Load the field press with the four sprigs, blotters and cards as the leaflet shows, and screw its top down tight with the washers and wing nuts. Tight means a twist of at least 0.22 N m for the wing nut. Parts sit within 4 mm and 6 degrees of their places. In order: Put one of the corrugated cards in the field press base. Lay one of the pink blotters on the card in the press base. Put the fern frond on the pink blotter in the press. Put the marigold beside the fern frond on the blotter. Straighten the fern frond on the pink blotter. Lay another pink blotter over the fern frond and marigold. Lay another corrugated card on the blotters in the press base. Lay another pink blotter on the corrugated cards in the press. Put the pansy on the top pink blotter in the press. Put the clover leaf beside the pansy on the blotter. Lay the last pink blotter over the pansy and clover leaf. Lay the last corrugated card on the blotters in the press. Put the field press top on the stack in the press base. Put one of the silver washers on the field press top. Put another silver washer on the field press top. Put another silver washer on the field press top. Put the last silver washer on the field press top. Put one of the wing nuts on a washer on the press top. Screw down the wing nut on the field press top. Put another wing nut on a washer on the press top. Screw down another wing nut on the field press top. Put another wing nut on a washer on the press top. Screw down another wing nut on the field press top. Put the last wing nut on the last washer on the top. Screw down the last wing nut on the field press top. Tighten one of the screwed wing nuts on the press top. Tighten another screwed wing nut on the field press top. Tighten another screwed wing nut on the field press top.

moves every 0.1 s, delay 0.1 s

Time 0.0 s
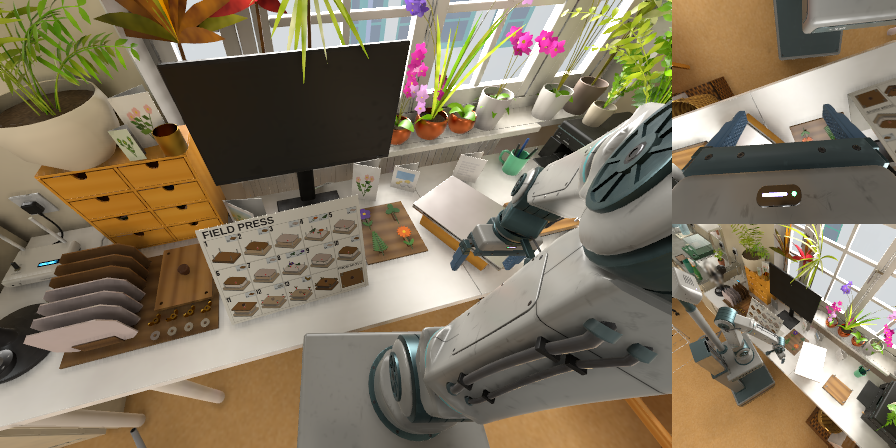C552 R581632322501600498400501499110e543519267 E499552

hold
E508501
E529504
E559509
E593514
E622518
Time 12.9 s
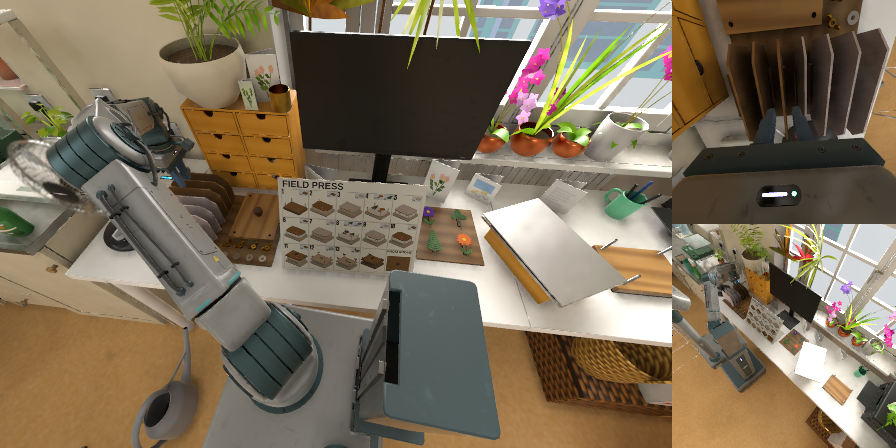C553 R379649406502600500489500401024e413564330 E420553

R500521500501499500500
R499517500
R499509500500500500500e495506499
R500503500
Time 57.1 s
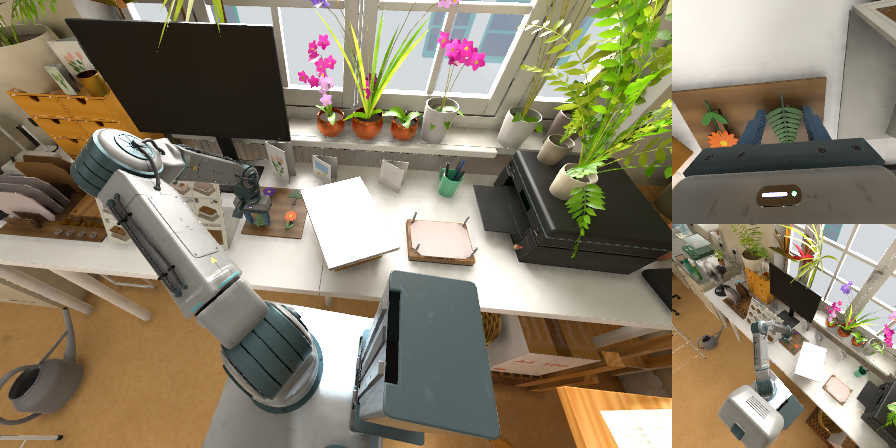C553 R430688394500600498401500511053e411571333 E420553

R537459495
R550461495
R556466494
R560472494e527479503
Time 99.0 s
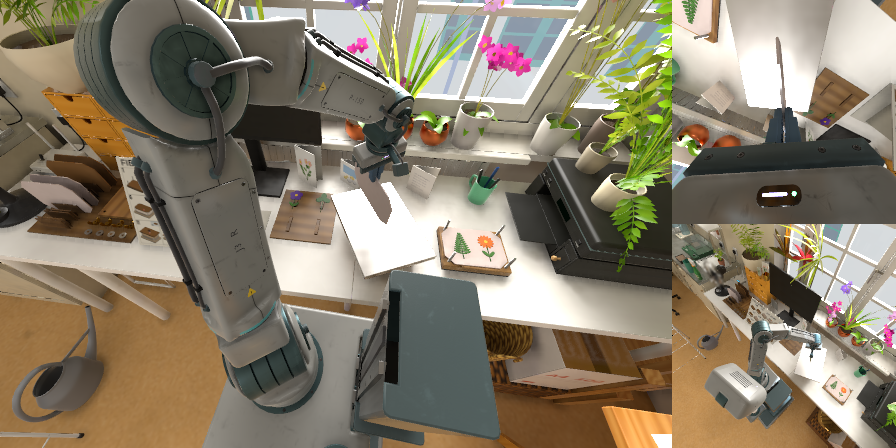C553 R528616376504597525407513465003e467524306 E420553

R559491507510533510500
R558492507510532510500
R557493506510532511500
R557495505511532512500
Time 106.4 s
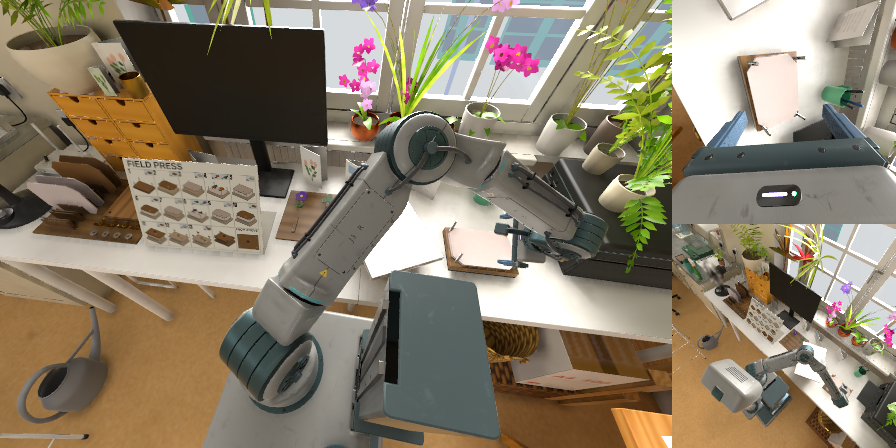C553 R611646350505585553511447584110e530562332 E420553

B547500500
B553500500
B559500500
B564500500
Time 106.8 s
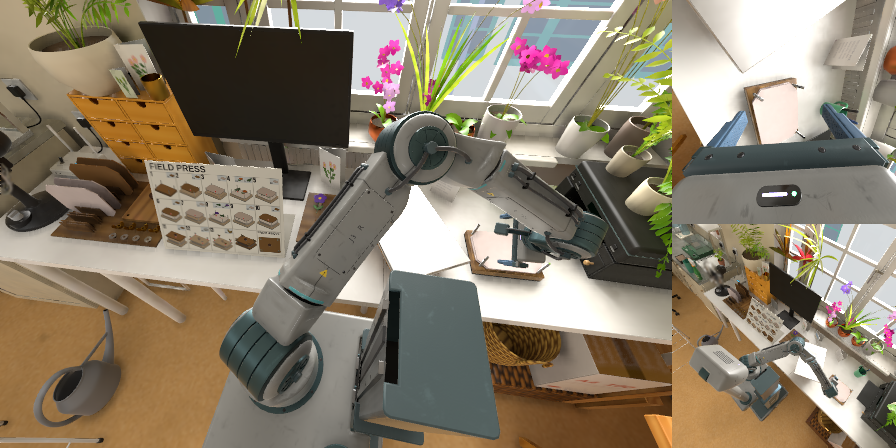C553 R611646350505585553511447584110e531562332 E420553

B568500500
B571500500
B573500500
B574500500
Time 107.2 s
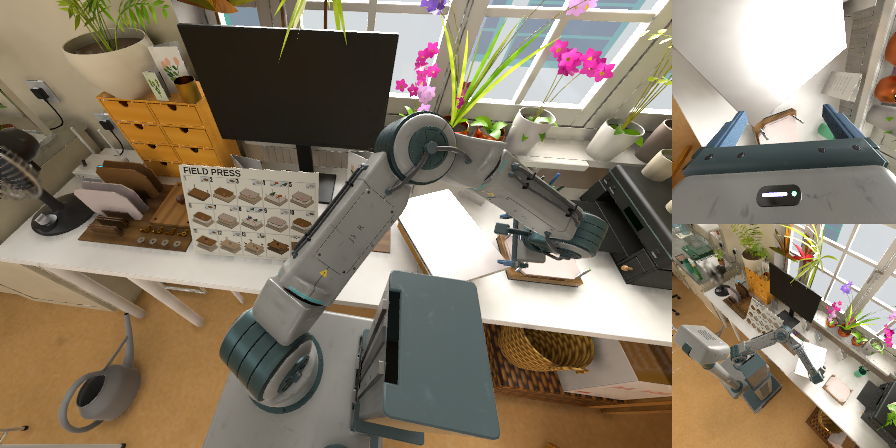C553 R611646350505585553511447584110e532562331 E420553

B575500500
B574500500
B572500500
B569500500
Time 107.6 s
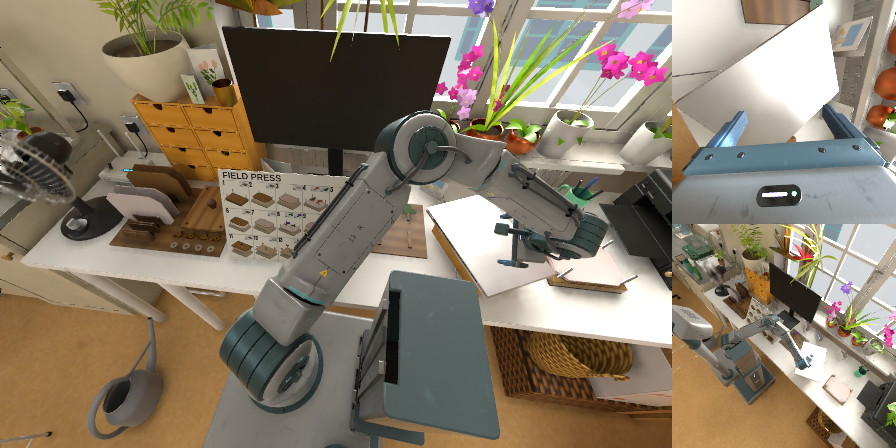C553 R611646350505585553510447584110e532562331 E420553

R501500500 B566500500
B562500500
B556500500
B550500500
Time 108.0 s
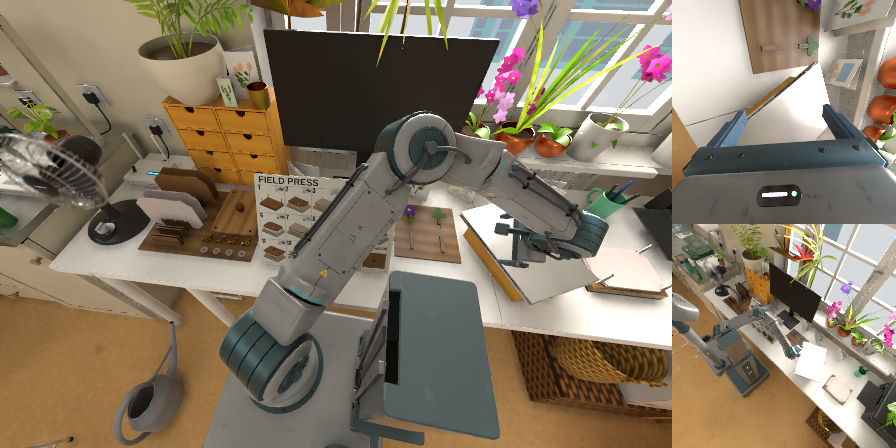C553 R611646350505585553511447584110e532562332 E420553

B543500500
B536500500
B528500500
B520500500
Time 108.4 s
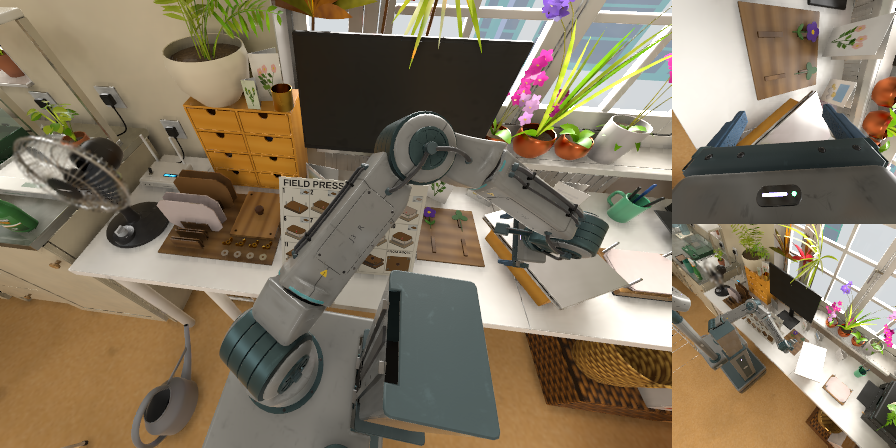C553 R611646350505585553511447584110e530562332 E420553

B512500500
hold
hold
hold
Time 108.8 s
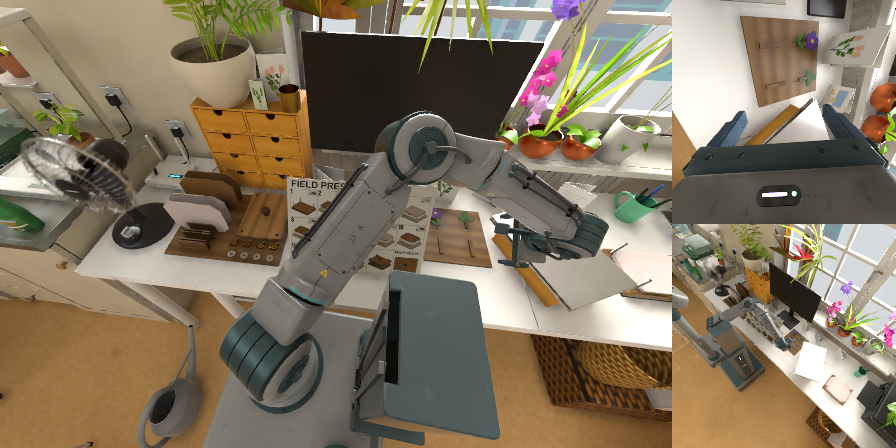C553 R611646350505585553511447584110e529562332 E420553

hold
hold
R489494502499495497460
R475486505497489494460
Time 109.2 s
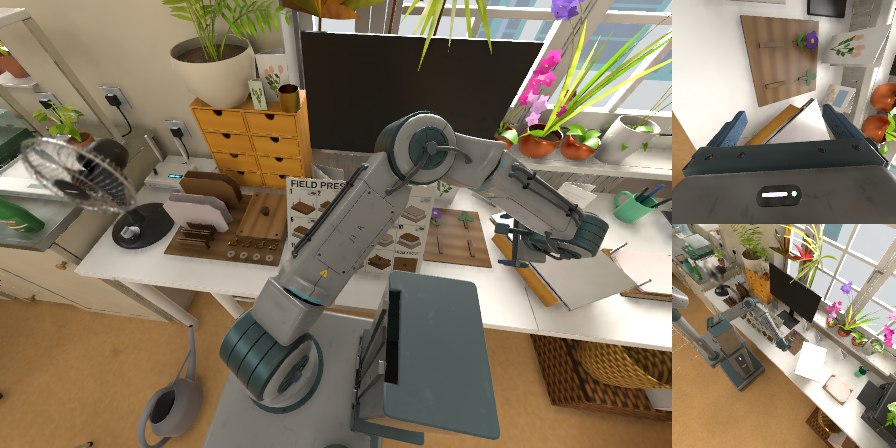C553 R611646350505585553510447584110e529562332 E420553

R458476508495482490460
R447470509493477487460
R439467511493474486466e439459496
R436466513492473487500
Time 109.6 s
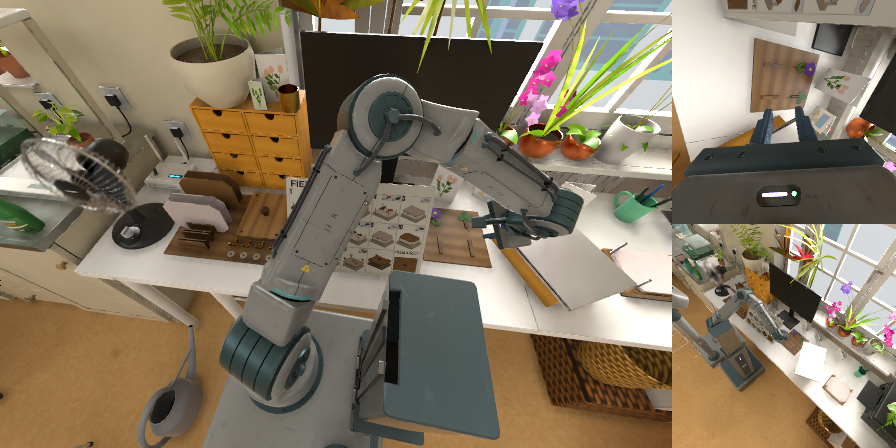C553 R592636353505588548479454586025e514550333 E420553

R434470515492473487500
R433474516492473488500
R432477517493473489500e444471470
R434479520493473490500
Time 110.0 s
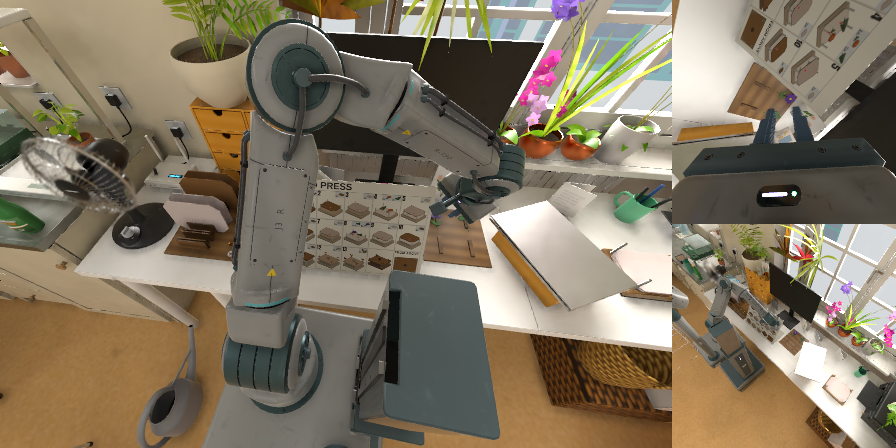C553 R565624359505592540440470575024e488534325 E420553

R434481523493474490500
R433481525493475491500
R433484526494475492500e467489468
R434488528494476493500e471494477
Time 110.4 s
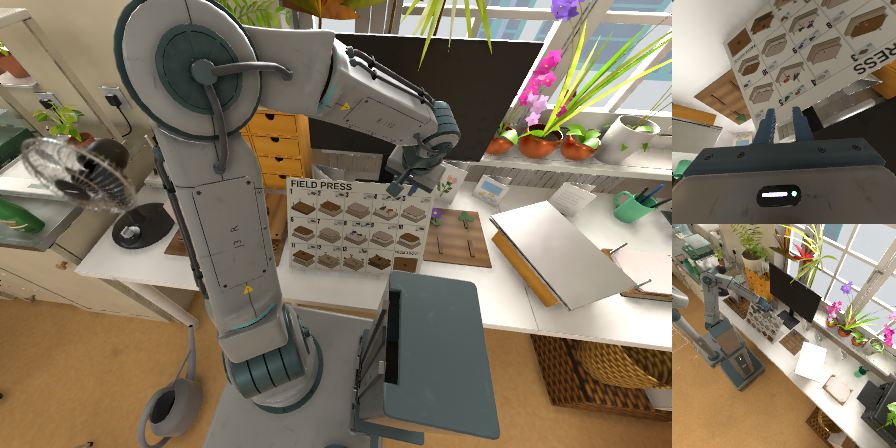C553 R538616368504594533414487549024e469525310 E420553

R434492531495477493500e473498485
R434493532495477493500e474501492
R435495532495478494500e474504499
R435496532495478495500e475507505
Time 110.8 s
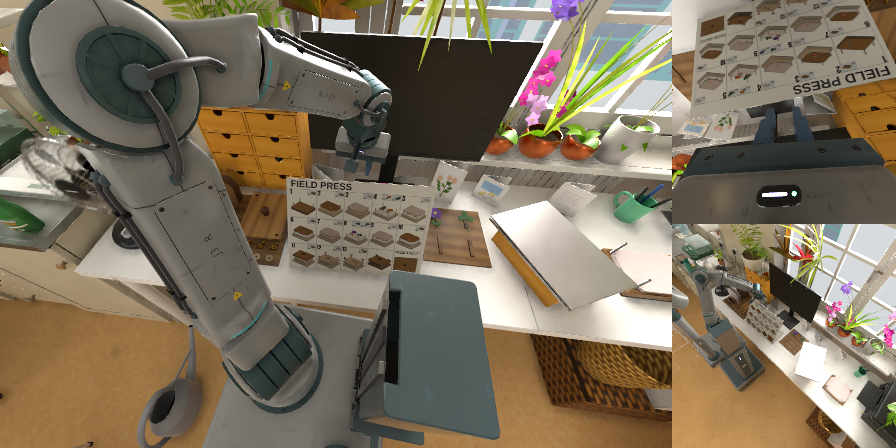C553 R511613380505596527402500519024e457524303 E420553

R436499532495478495500
R436502531495478495500
R436504530495478496500
R434506529496477496500e475514515
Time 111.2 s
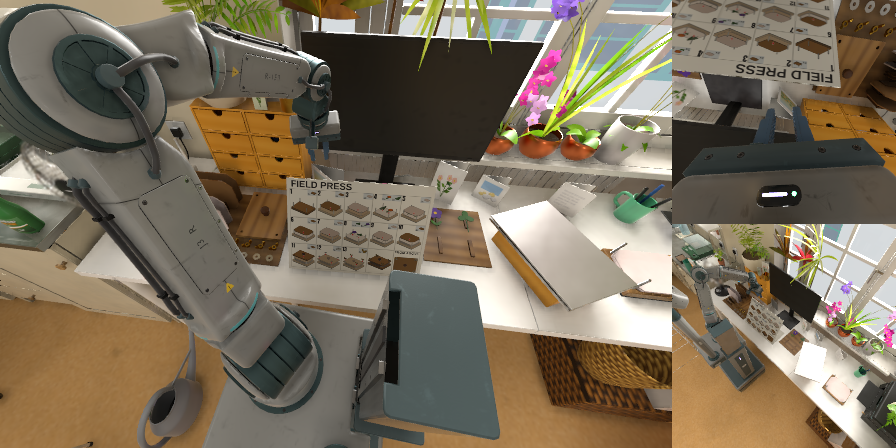C553 R485612393505598521401508487024e447527306 E420553

R433508526496476496500e474516515
R433510523495476496500
R435514522495476497500
R435518521495476497500
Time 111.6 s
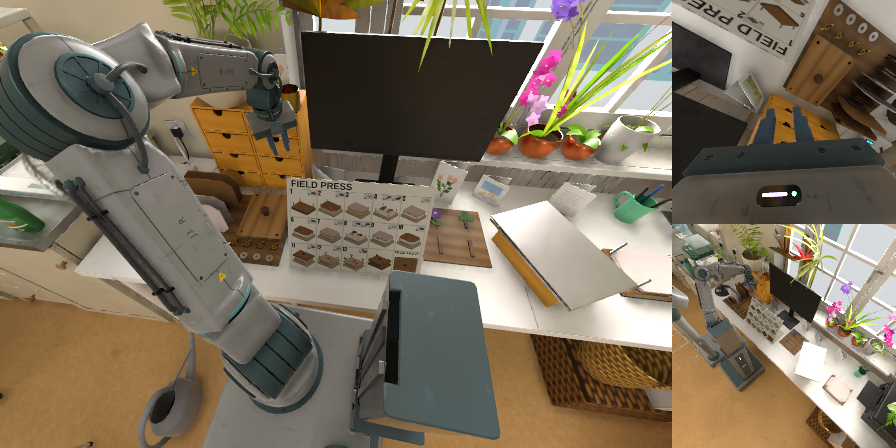C553 R458616403505599515412511454024e436534312 E420553

R434521519496476498500
R432521517496475498500e476525519
R432523514495475498500e476528519
R431528512495475498500e477531520
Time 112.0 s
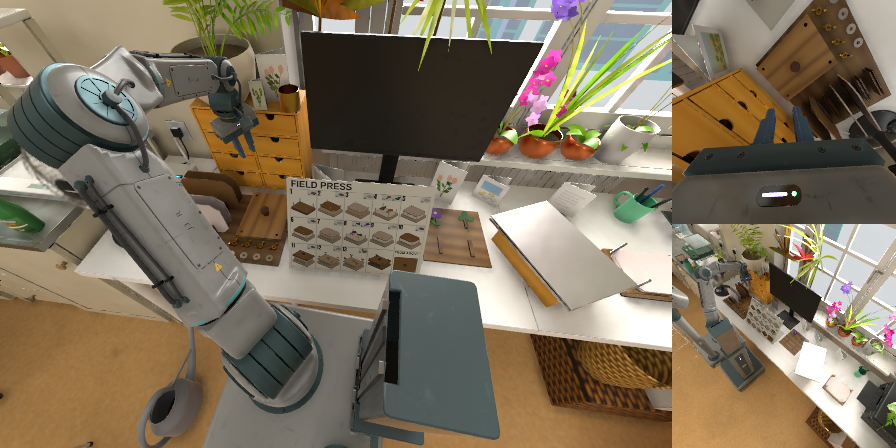C553 R431624411504599510434510426024e427543320 E420553

R433531510496475499500e480532520
R436531507496475500500e481533519
R439531505496476500500e482535519
R442531505496477500500
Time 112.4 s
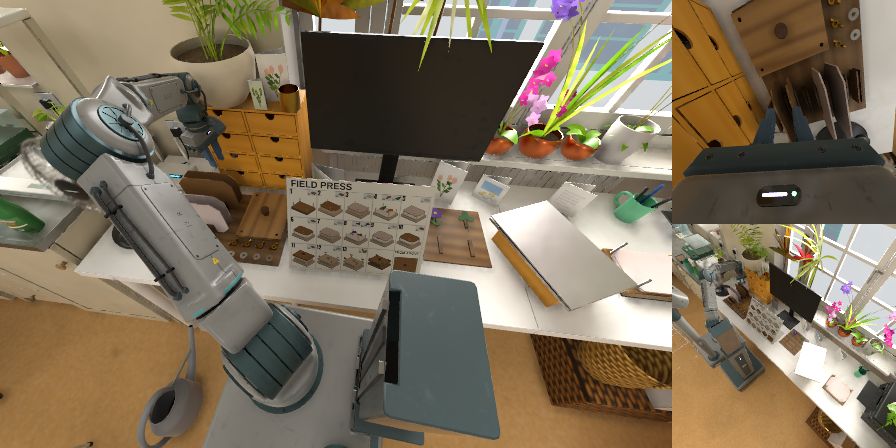C553 R404637415503600504465505407024e418556328 E420553

R454526504497482501500
R468518504498488501500
R485508502499494501500
R495502501
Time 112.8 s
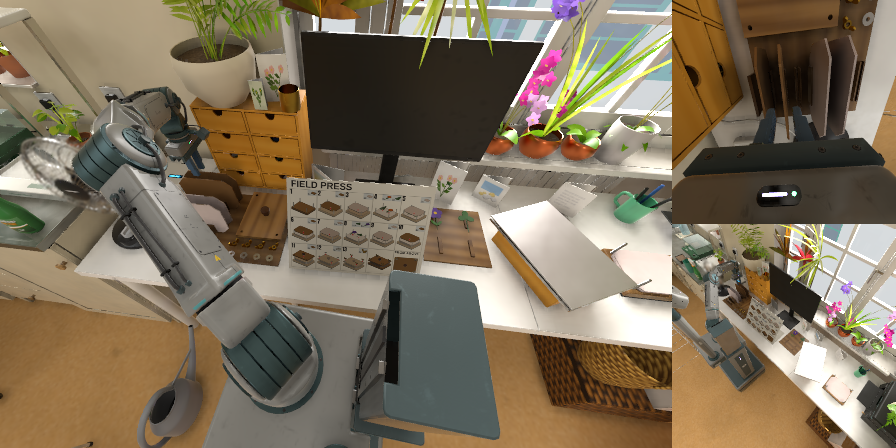C553 R386646417503600500487501401024e413570335 E420553

hold
hold
hold
R500508501
R500516501
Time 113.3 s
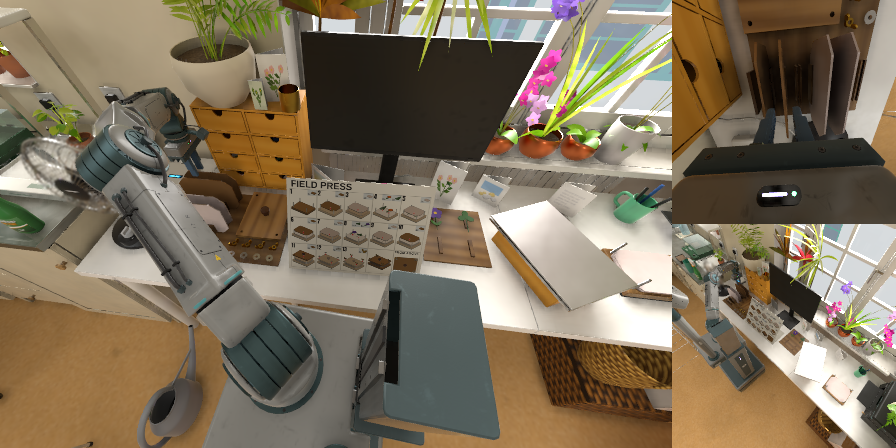C553 R386646417502600500488501401024e413571336 E420553

R500522500
R499522500
R500520499
R500517500
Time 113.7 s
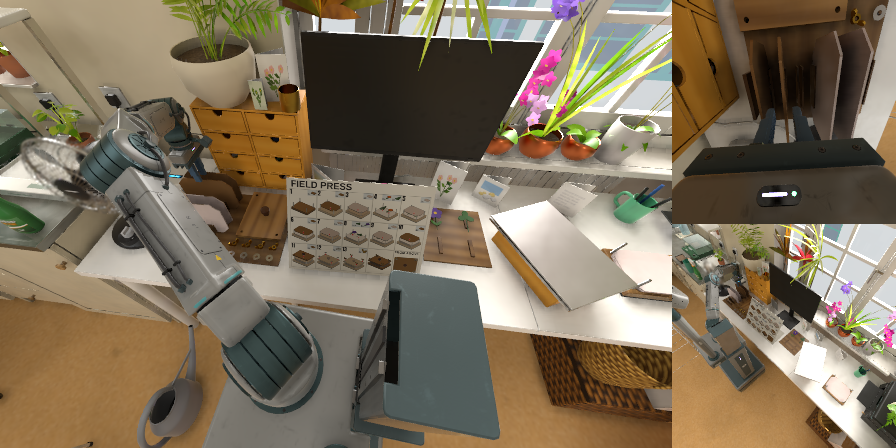C553 R386654417502600500488501401024e412574337 E420553

R500509500
hold
hold
R500499500500500500476
hold
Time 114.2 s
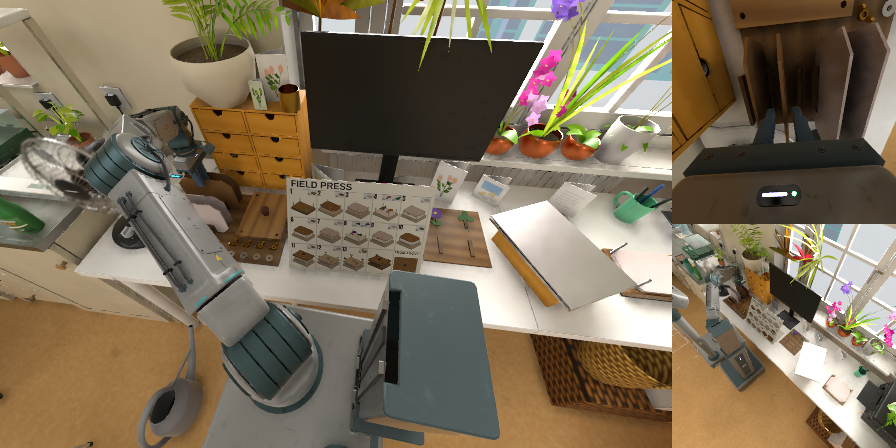C553 R386659417502600500488501401024e412576337 E420553

hold
hold
hold
hold
R500488500
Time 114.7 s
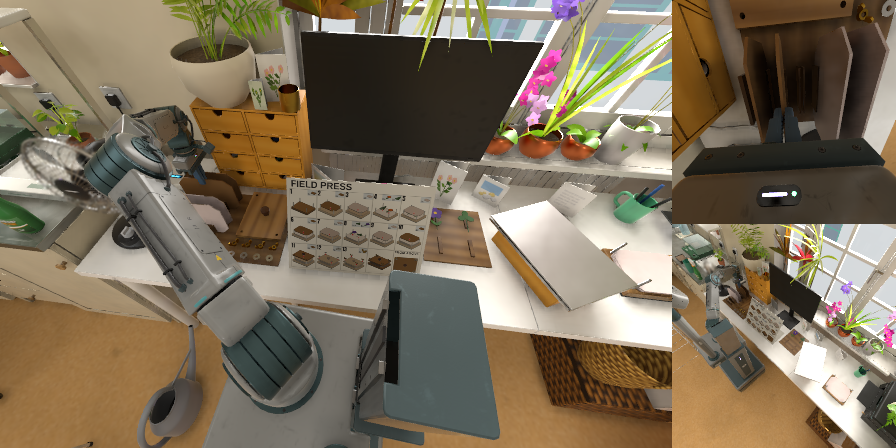C553 R386658417502600500488500401003e412576338 E420553

R500473500
R500455499e504483493
R501444497e505479490
R504438490e507471485
